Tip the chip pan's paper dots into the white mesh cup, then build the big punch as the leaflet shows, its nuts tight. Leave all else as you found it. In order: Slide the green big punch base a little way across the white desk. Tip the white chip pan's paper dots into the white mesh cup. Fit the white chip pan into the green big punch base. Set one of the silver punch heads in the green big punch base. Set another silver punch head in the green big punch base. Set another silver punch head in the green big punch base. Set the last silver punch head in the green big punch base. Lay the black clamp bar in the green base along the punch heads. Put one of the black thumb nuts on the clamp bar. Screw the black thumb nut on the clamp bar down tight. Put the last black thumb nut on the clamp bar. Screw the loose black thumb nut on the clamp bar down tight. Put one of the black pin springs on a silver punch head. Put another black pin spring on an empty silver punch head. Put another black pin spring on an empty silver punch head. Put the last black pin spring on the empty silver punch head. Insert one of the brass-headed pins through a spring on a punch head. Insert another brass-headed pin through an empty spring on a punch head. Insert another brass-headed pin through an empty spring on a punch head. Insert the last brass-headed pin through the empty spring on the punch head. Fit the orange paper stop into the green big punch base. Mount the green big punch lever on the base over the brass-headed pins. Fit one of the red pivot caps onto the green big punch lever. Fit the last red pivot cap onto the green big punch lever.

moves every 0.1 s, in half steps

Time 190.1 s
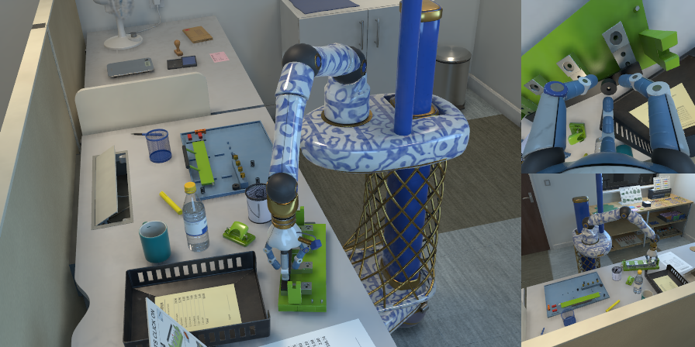C532 R500758540500600500415500447036t500474647i523513647m477513646e516643601

R498500501502388499500
R498500501500388497500
R498500501499390498500
R500500500500388500500
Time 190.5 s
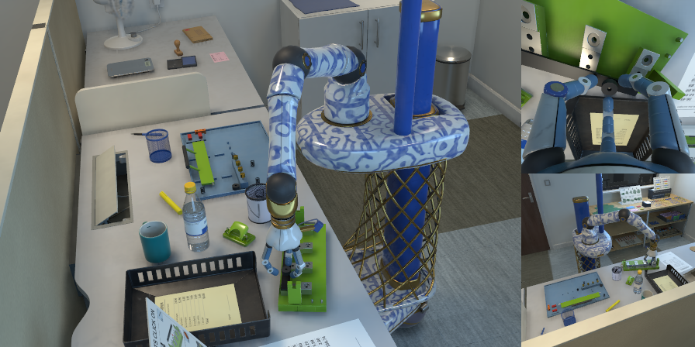C532 R500758540500600500482500402036t500474647i523513647m477513646e510645604

R502500499502390499500e471516514
R500500500502392499500
R497500500499390498500
R500500500499390498500
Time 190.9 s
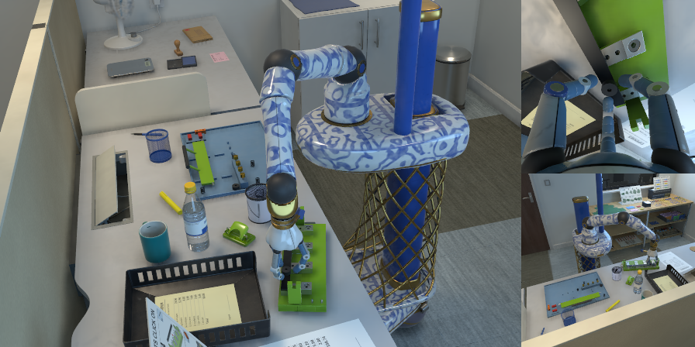C532 R500758540500600500560500420036t500474647i523513647m477513646e504648607

R500498500500388500500
R502500499500388500500
R502500499502388499500
R500500500502390499500
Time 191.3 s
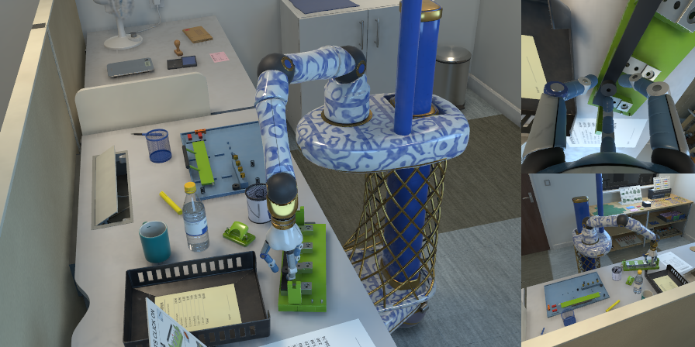C532 R500758540500600500598500480036t500474647i523513647m477513646e500651609

R500500500500390500500e479520513
R502498499499388498500
R503500500499406498500t500505500i496498500m503498500
R500500500500448500500m504498500
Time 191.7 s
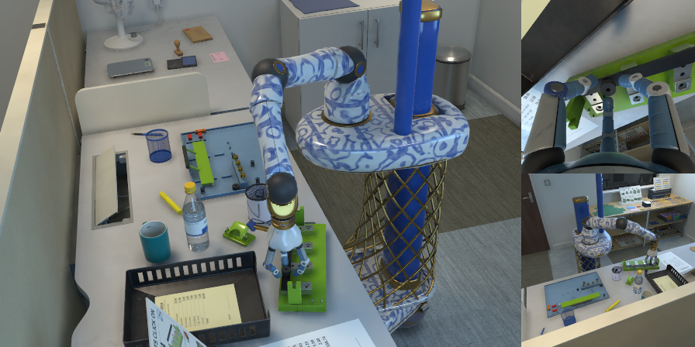C532 R500758540500600500582500557036t500474647i523513647m477513646e496655611

Rt500505500i496498500m504498500
R500500500500498500500t500505500i496497500m504498500
Rt500505500i496497500m504498500
Rt500505500i496497500m504498500
